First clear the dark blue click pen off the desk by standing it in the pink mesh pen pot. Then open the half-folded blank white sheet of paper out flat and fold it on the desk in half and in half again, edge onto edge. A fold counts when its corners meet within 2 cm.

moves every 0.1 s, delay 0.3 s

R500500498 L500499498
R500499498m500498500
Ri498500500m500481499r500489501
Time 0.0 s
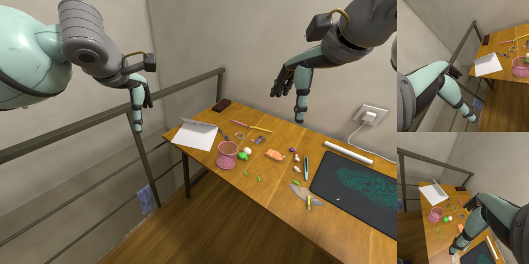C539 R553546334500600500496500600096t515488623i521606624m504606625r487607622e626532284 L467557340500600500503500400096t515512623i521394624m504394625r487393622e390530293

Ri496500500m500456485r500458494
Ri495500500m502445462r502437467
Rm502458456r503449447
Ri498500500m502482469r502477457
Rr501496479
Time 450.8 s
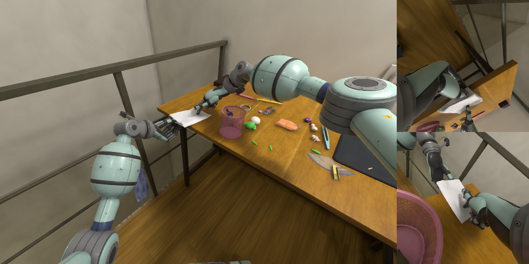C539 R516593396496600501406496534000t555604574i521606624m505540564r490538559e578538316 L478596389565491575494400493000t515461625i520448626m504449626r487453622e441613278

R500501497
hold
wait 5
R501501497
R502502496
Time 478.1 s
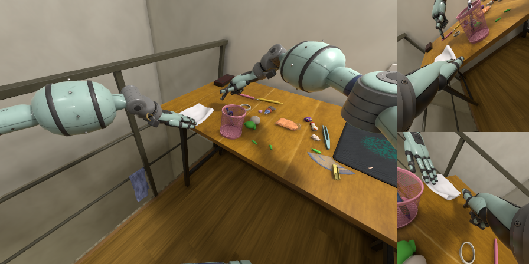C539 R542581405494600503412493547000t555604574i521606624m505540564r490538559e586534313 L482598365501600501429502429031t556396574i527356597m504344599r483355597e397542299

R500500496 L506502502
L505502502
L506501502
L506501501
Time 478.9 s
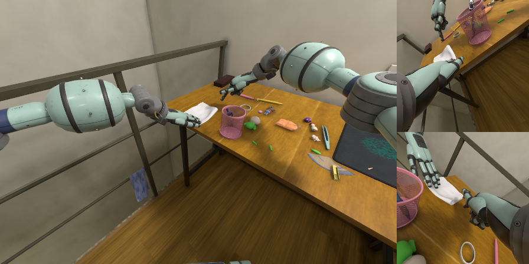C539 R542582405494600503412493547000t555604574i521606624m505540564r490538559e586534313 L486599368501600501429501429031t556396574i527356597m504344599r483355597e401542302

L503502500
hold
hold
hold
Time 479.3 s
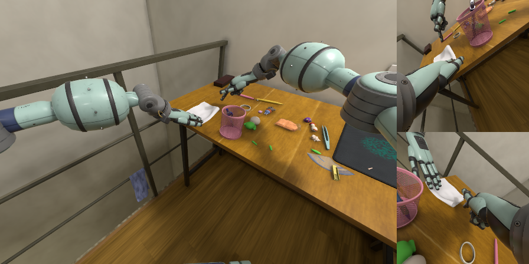C539 R542582405494600503412493547000t555604574i521606624m505540564r490538559e586534313 L488599369501600501429501429031t556396574i527356597m504344599r483355597e403542303

R497499493500498500500
R493498490500496500500
R487496486500493500500 L500502498
R482494483500491500500
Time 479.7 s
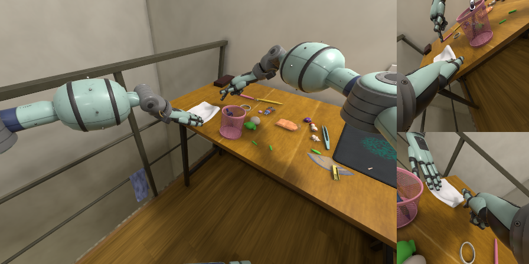C539 R542582405494600503412493547000t555604574i521606624m505540564r490538559e586534313 L488599369501600501429502429031t556396574i527356597m504344599r483355597e403542303

R480496482500489500500 L500503498
R482499483500490500500 L500504498
R485505485500491500500
R488509487500492501500 L500504498
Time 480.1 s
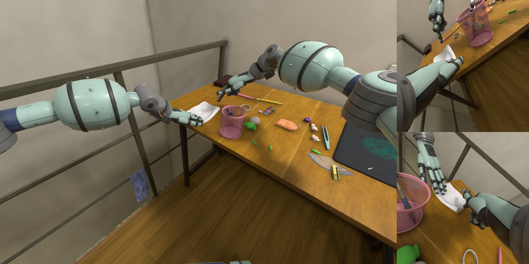C539 R536580400493600503407493537000t555604574i521606624m505540564r490538559e586533313 L488599369501600501429502429031t556396574i527356597m504344599r483355597e403542303

R491512489500493501500
R492512490500494501500
R494511492500496501500
R497510494500497501500
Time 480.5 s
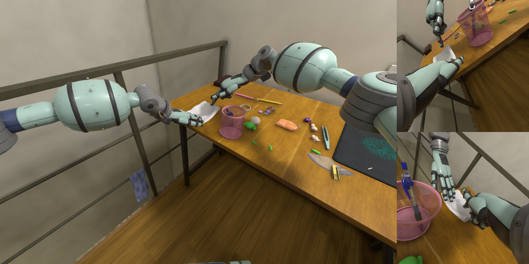C539 R530583395492600502403492525000t555604574i521606624m505540564r490538559e586536313 L488599369502600502429502429031t556396574i527356596m504344598r483355597e403543303

R500509496
R500509496
R500509497
R501509497
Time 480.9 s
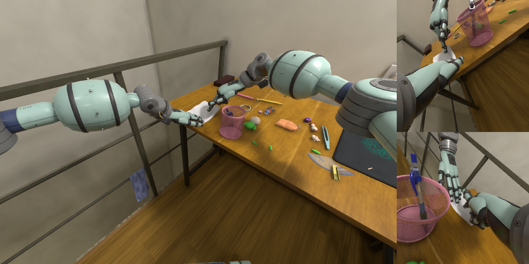C539 R528587393491600501402491519000t555604574i521606624m505540564r490538559e586538314 L488599369502600502429502429031t556396574i527356596m504344598r483355597e403543303

R501508497
R501507497
R500506497
R500505497
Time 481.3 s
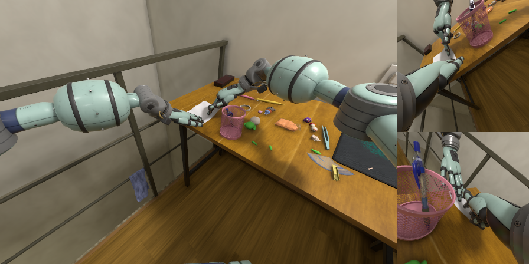C539 R528591393491600501402491519000t555604574i521606624m505540564r490538559e586540314 L488599369502600502429502429031t556396574i527356596m504344598r483355597e403543303

R500504497
R500504497
R500503497
hold
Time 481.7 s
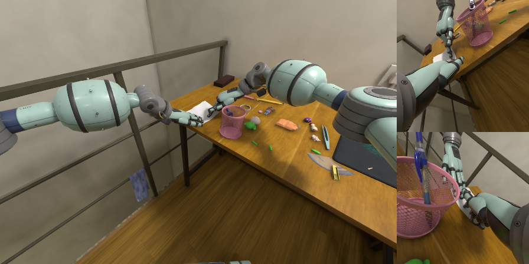C539 R528594393491600501402491519000t555604574i521606624m505540564r490538559e586541314 L488599369502600502429502429031t556396574i527356596m504344598r482355597e403543303

R500503497
hold
hold
L500504498
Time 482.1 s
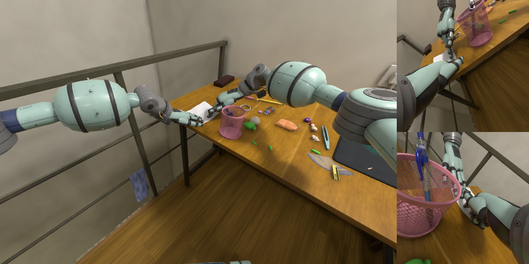C538 R528594393490599502402490519000t555604574i521606624m505540564r490538559e586542314 L488599369502600502429502429031t556396574i527356596m504344598r482355597e403543303

hold
R500502497500500498500 L500505498
hold
R501503497 L500506498
R501503498500500499500 L500507498
R502503498
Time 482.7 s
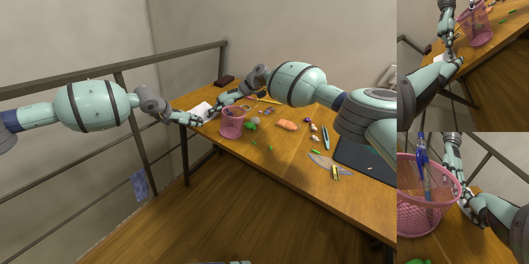C538 R528594393490600502402490519000t555604574i521606624m505540564r490538559e587542314 L489599369502600502429503429032t556396574i526356596m504344598r482355597e403543303

R503503499500501499500 L499507498
R505503500
R506503500 L500507498
R507503501500502498500
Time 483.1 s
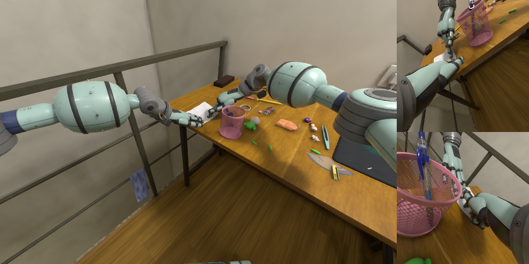C538 R529595393490599502402490519000t555604574i522608624m505540564r490538559e587542314 L489600369502600503429504429032t556396574i526355595m504343597r482354596e403543303

R508503501
R508502501500502499500
R508502501500502499500
R509502502
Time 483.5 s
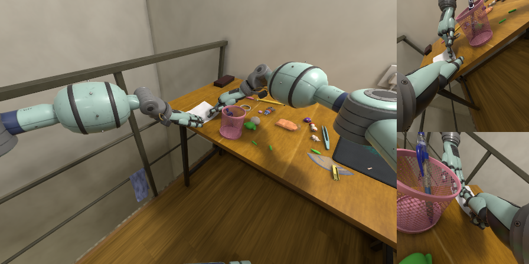C538 R530595394491600502403490521000t555604574i523611622m505540564r490538559e587542314 L489600369503600503429504429033t556396574i527355595m504342596r483354595e403543303

R509502502500502499500
R509502501500503499500 L498505498
R510501501
R511501501
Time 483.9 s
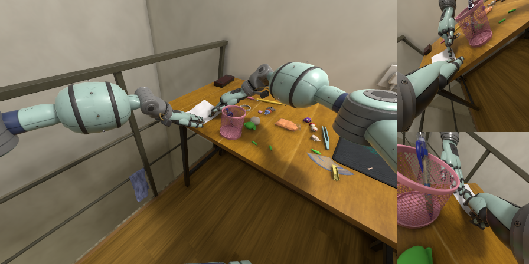C539 R532595395490600502403490521000t555604574i526613621m505540564r490538559e586543314 L489600369502600502429503430034t556396574i527354594m504341595r483353594e403543303

R511501501500503499500
R510502500
R509502500
R509502499
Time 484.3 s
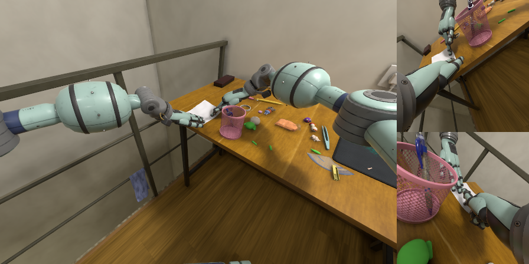C538 R535595396490600502403490523000t555604574i523612621m505540564r490538559e587543313 L489600369502600502429503430034t556396574i527354594m505341595r483353594e403543303

R508502498500502498500
R508502499
R508502499
R508503499500501499500
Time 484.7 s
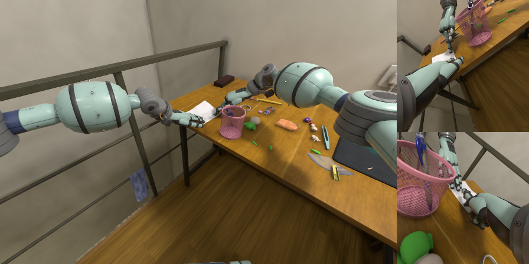C539 R537595397490600502404490525000t555604574i523612622m505540564r490538559e588543313 L489600369502600502429503430034t556396574i527354594m505341595r483353594e403543303

R507503498
R507502498500502499500
R505502498
hold
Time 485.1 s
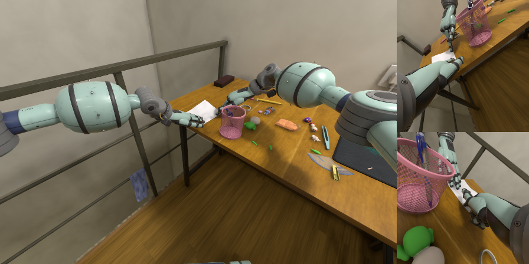C538 R540595398490599503404490525000t555604574i523611622m505540564r490538559e588543313 L489600369502600502429503430034t556396574i527354594m505341595r483353594e403543303

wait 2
R502502497
R503502498
R504503499500502499500
R505503500
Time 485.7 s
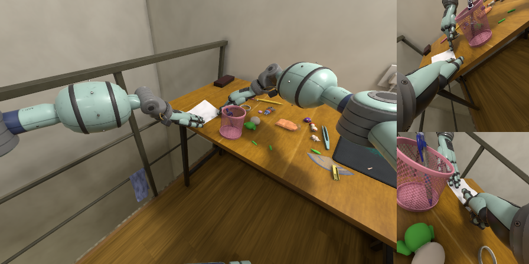C538 R540595398490599503404490526000t555604574i523611622m505540564r490538559e588543313 L489600369502600502429503430034t556396574i527354594m505341595r483353594e403543303

R506503500500503499500
R505502500500503500500i498495502
R505502500i496491503
R503502500500502499500i495489503
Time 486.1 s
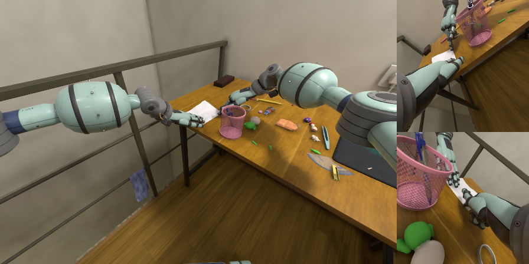C538 R542595399490599503404489527000t555604574i523610623m505540564r490538559e588543313 L489600369502600502429503430034t556396574i527354594m505341595r483353594e403543303

R500501498i494489503
R500501497
R500502496i497494502
Ri500495502
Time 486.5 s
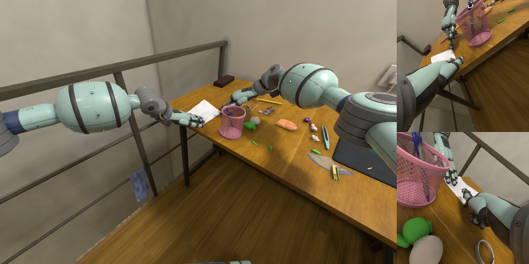C538 R543595400489599503405488530000t555604574i520605624m505540564r490538559e588544313 L489600369502600502429503430034t556396574i527354594m504341595r483353595e403543303

Ri503498501
Ri506501500
Ri507504499
Ri508505498
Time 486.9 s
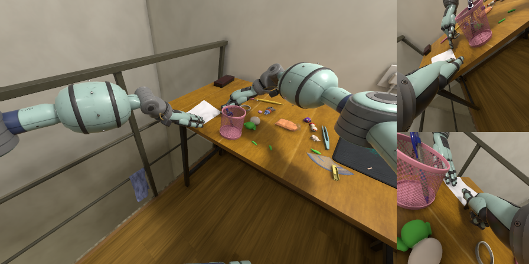C538 R542595400489599504405488530000t555604574i518602625m505540564r490538559e588543313 L489600369502600502429503430034t556396574i527354594m504341595r483353595e403543303

Ri506507497
R499500496i502506497
R500498496i496505498
R500495496500501499500i493504498
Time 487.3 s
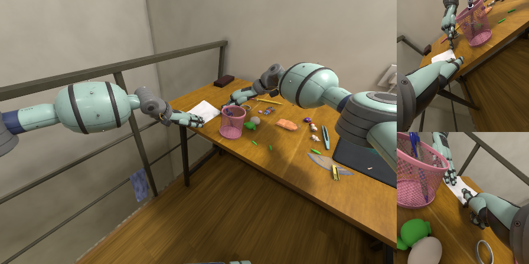C539 R543595400489599504406489531000t555604574i525606624m505540564r490538559e588543313 L489600369502600502429503430033t556396574i527354594m504341595r483353595e403543303

R501492497i493501499
R502489497i496497501
R502488497500501500500i500496502
R502487498500502500500i502497501 L498504498
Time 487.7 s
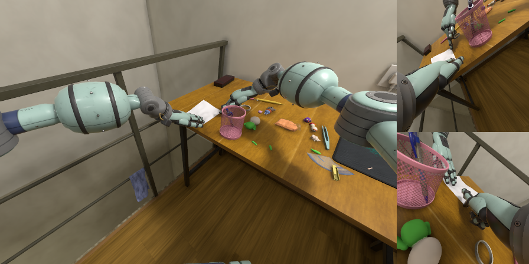C539 R543594400490599504406489531000t555604574i521610623m505540564r490538559e588542313 L489600369502600502429503430033t556396574i527354594m504341595r483353595e403543303

R503486499500504500500 L498503498
R505483502500508500500 L499500498
R508481504500511500500i501498501 L499498499
R506486502500508500500i500497501 L499498499
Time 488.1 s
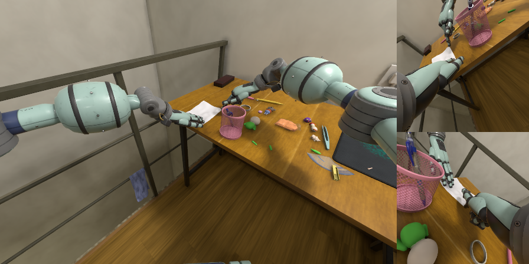C539 R544589401490599504406489533000t555604574i520605624m505540564r490538559e589540313 L489600369502600502429503430033t556396574i527354594m504341595r483353595e403543303

Ri500498501
Ri500501500
Ri500501500 L500500499500500500500
R500499496i500502499
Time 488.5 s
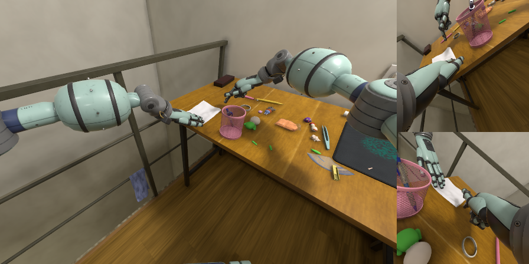C539 R546583403490599504411489544000t555604574i521603625m505540564r490538559e590537312 L489599369501600501429502430032t556396574i527356596m504343598r483355597e403543303

L500500498
hold
hold
R499500495 L500501499499500501500
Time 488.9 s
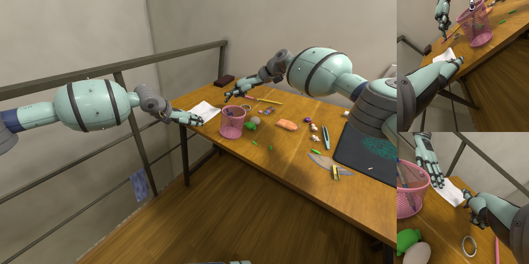C539 R546583403490599504411489544000t555604574i521604625m505540564r490538559e591537312 L489599369502600502429502430031t556396574i527356597m504344599r483355597e403543303

R499499496500501500500 L499502499498499502500
R503491500500507500500 L499499499
R506483504501512500500 L500496499
R507482504501511500500 L500492500
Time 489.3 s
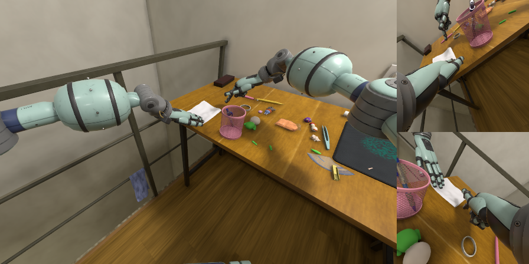C539 R546584403490599504411489544000t555604574i521602625m505540564r490538559e591537312 L489599369501600501429502430031t556396574i527356597m505344598r483355597e404542303

R505488501500508499500 L500488499499500501500
R502494499 L500485500
L500483500
L500489499
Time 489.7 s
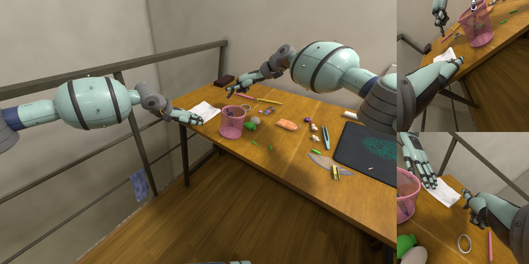C539 R548578406491599506417489555000t555604574i521602625m505540564r490538559e593533310 L488597370500600500430500429030t556396574i527356597m505346601r483355597e404541304

R500499496
hold
hold
hold
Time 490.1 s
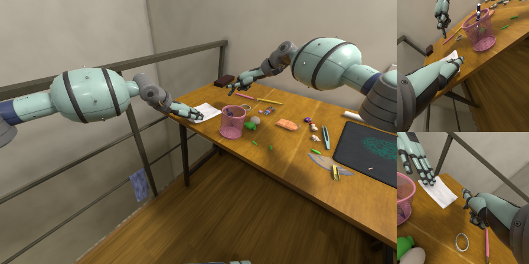C539 R549577406492599506418490557000t555604574i521602625m505540564r490538559e593532310 L488592370500600499429499429030t556396574i527356597m505346601r483355597e404539304

L501498498501500500500
L500493499
L500487500
L499484504
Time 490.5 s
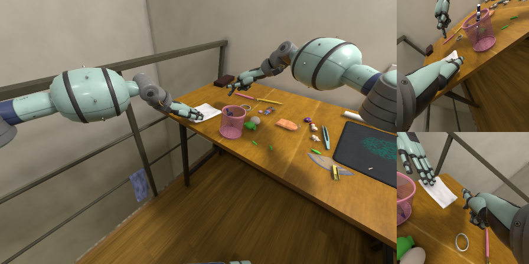C539 R549577406492599506418490557000t555604574i521602625m505540564r490538559e593532310 L488592370500600500429500429030t556396574i527356597m505346601r483355597e404539304

L500484509501499499500
L500487516502499498500
L500489522502499498500
L499490526502498498500
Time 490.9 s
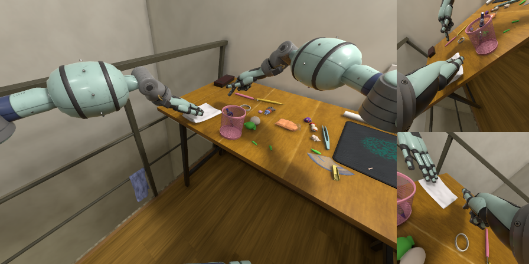C539 R549577406492599506418490557000t555604574i521602625m505540564r490538559e593532310 L488587372500600501430501429030t556396574i527356597m505346602r483355597e405537304

L500490527503498498500
L500491527503498498500
L500490527503498498500e525503510
L499489527503497498500
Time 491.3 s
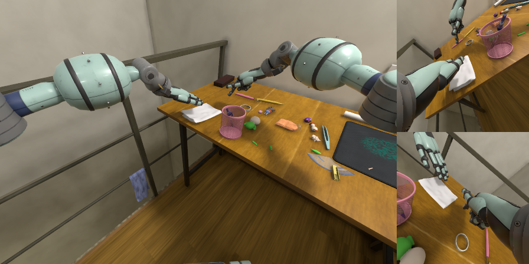C539 R549577406492599506418490557000t555604574i521602625m505540564r490538559e593532310 L488582383503600504431505427030t556396574i527356597m505346602r483355597e410537306

L499489527503497498500
L500490526503498497500
L500491525503498498500
L500493519503499498500
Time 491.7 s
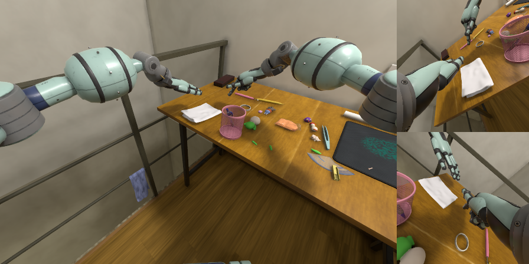C539 R549577406492599506418490557000t555604574i521602625m505540564r490538559e593532310 L488578395506600507434509425030t556396574i527356597m505346602r483355597e417537309

L500495511502499499500
L499496504
hold
hold
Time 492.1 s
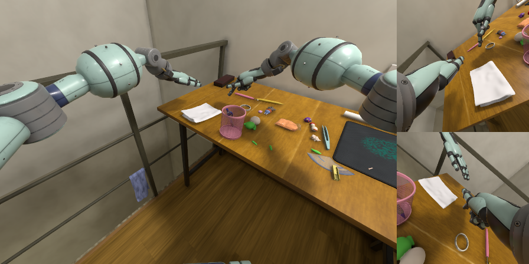C539 R549577406492599506418490557000t555604574i521602625m505540564r490538559e593532310 L488576405509599510436513424030t556396574i527356597m505346602r483355597e425538311

L500499497
hold
hold
hold
hold
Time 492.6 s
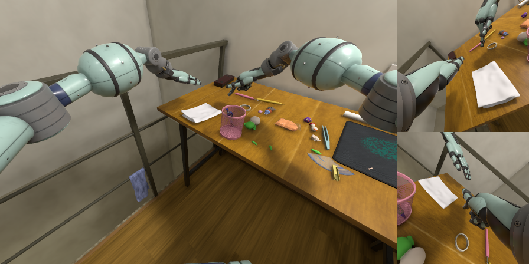C539 R549577406492599506418490557000t555604574i521602625m505540564r490538559e593532310 L488575405509599510436513424030t556396574i527356597m505346602r483355597e426538311

hold
L500499498
hold
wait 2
L499499493
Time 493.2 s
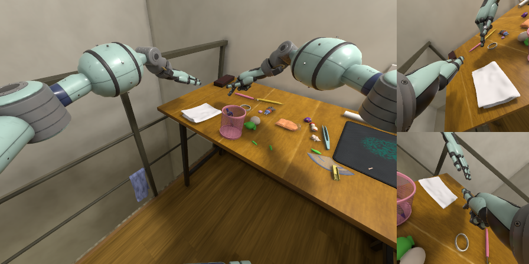C539 R549577406492599506418490557000t555604574i521602625m505540564r490538559e593532310 L489575406509599510436513424030t556396574i527356597m505346602r483355597e426538312

L499501487500500501500
L498504479500501502500
L498506472499502503500e486501495
L497507468498502503500
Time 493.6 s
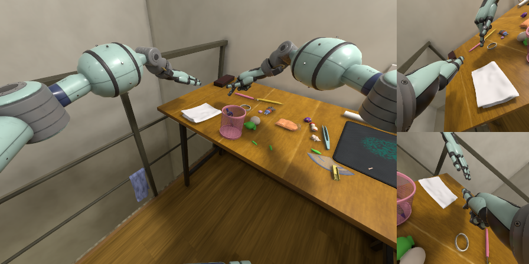C539 R549577406492599506418490557000t555604574i521602625m505540564r490538559e593532310 L488576404508599510436513424030t556396574i527356597m505346602r483355597e424538311

L497507467498502503500
L498507466498502503500
L497508466498502503500
L497508466498502503500
